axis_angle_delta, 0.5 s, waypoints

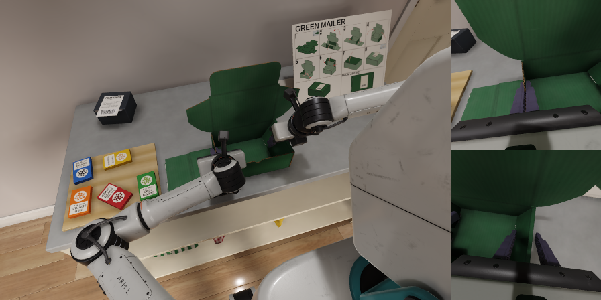R 521 -102 45, 46 -1 -89, -4 -100 0, 50. L 559 113 27, 78 -3 -62, -4 -100 0, 2. Base. Camera 98 195 624, 60 -16 -78, -29 -96 -3

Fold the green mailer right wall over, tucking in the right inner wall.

right position: 0.0 -0.9 -0.5; rotation: 0.24 -0.76 -0.61 0.1; gripper: 0.0
left position: 0.1 0.1 -0.2; rotation: 0.07 -0.99 0.14 0.4; gripper: 0.0
base: 0.0 0.0 0.0
